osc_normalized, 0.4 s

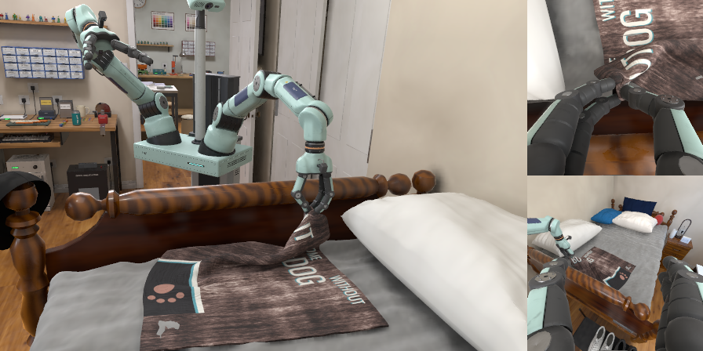R 709 242 1450, 30 87 -39, 95 -33 0, 152, tips 0 -92 177, 15 91 178, -15 91 178. L 503 819 1039, 7 9 -99, 70 -71 -2, 2, tips 0 20 175, 15 -9 176, -15 0 177. Camera 1598 1186 1526, -85 -42 -32, -46 89 5

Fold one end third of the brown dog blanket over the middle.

[0.000, 0.000, 0.000, 0.000, 0.000, 0.000, -1.00, 0.000, 0.000, 0.000, 0.000, 0.000, 0.000, 0.000, 0.000, 0.000, -0.120, -0.116, 0.033, -0.100, 0.078, -0.001, 1.00, 0.000, 0.000, 0.000, 0.000, 0.000, 0.000, 0.000, 0.000, 0.000]
